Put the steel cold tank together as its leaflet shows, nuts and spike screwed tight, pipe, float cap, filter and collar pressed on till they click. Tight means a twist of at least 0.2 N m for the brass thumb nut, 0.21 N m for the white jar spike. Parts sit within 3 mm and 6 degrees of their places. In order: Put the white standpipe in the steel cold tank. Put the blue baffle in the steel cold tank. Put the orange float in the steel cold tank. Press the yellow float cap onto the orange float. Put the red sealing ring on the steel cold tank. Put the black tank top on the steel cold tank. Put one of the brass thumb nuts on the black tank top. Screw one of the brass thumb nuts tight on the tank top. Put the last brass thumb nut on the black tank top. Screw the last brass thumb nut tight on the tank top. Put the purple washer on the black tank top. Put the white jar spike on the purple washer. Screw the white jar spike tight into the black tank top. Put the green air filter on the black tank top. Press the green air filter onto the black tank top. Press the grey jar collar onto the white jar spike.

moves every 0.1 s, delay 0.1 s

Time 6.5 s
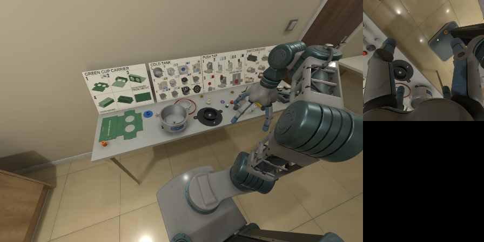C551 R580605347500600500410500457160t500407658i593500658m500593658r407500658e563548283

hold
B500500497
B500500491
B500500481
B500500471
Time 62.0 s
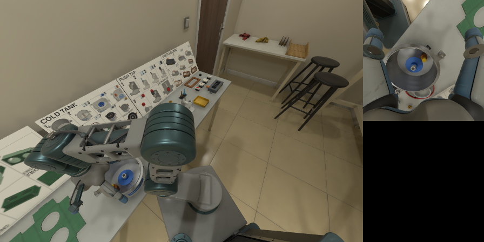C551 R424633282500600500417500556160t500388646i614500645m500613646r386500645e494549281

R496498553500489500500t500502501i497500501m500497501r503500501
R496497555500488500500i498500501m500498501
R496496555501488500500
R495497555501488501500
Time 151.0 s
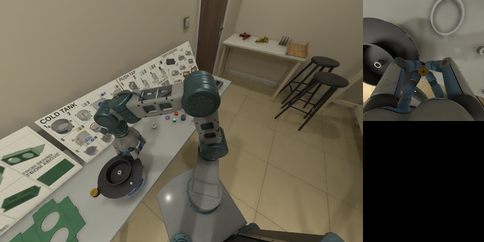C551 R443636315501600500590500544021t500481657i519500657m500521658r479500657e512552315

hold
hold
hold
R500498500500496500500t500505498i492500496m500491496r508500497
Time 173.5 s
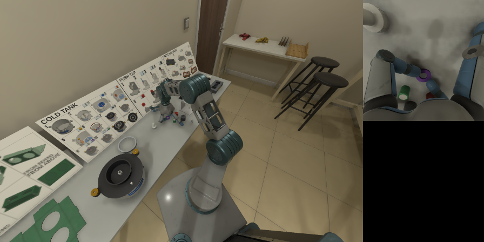C551 R473673399500600501553500585023t500479628i628500634m500522628r372500634e512572350

Rt500502498i494500506m500497497r506500506
R501508499t500503498i493500507m500497497
R501507499m500496497
R501505499r507500507
R501502499i493500507
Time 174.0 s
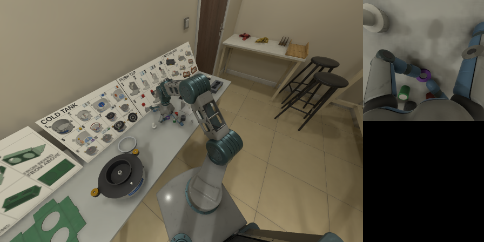C551 R473673398500600501553500585023t500479628i627500635m500522628r372500634e512572350

R501499499
R501496499i493500507r507500507
R500493500i493500507r507500507
R500491500i493500506r507500507
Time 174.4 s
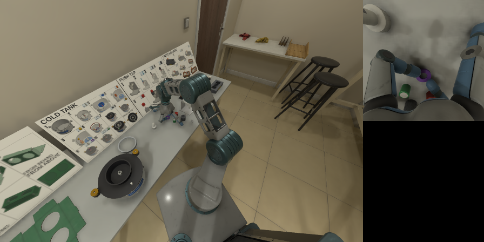C551 R473672398500600500553500585023t500479628i624500638m500522628r375500638e513571349

R500492500i492500506r508500506
Ri493500506r508500506
Ri493500505r507500505
Ri493500505r507500505
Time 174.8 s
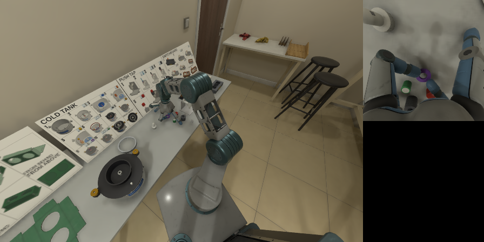C551 R473669398500600500553500585023t500479628i615500645m500522628r385500646e513570348

Ri495500503r507500505
R500499500i495500503r506500504
R499495499
R499488497i495500503r502500501e504498494
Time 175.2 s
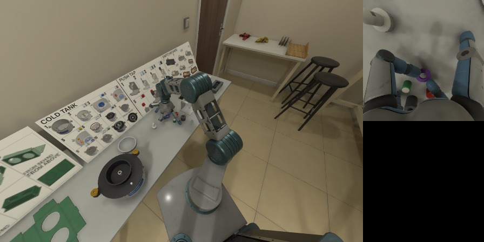C551 R473669398500600500553500585023t500479628i610500649m500522628r391500650e513570348

R496476489i495500503r502500501
R493467479500501500500
R488465466500502500500r502500501
R484470457499504500500
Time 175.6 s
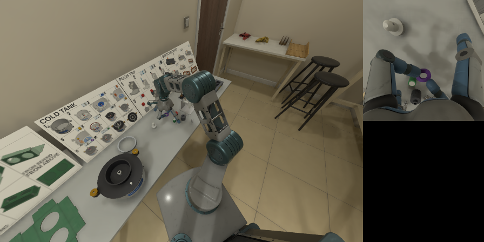C551 R472659393500600501554500584023t500479628i604500653m500522628r394500652e515565343

R482475451499505500500i499500500r503500501
R481479449499505499500
R480483447499505499500
R479485447499505500500
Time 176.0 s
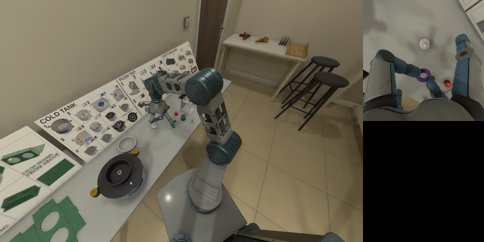C551 R466649377499600501558500581023t500479628i603500653m500522628r396500653e518557331

R479486446499505500500
R480486446499505500500
R481486446499505500500
R481485447499505500500
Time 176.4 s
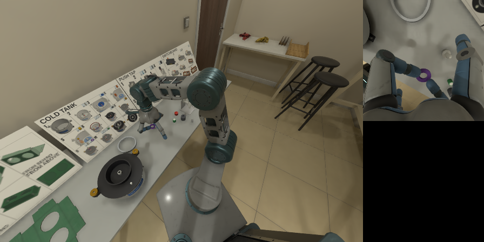C551 R456642352500600500565500576023t500479628i603500653m500522628r397500653e518553322

R482485447500505500500
R482486448500505500500
R482489451499504500500
R483493456499503500500
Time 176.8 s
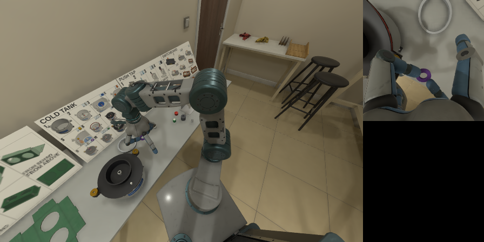C551 R450636332499600501570500571023t500479628i603500653m500522628r397500653e518551317

R487502469e489504493
R492510482
R497509493499500500500
R499504498
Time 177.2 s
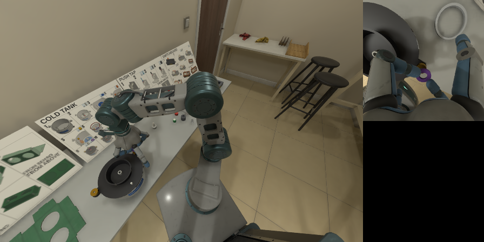C551 R443636316500600501573500569023t500480628i603500653m500522628r397500653e513553314

hold
hold
hold
R499503500
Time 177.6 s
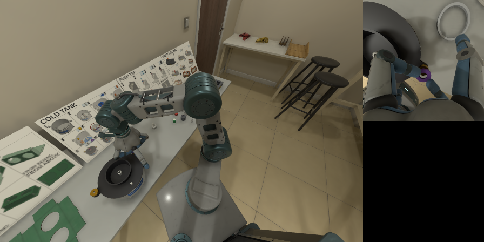C551 R443637315500600500573500569023t500480628i603500653m500522628r397500653e513553314

R499506499
R498508499
R499508499
R500505500
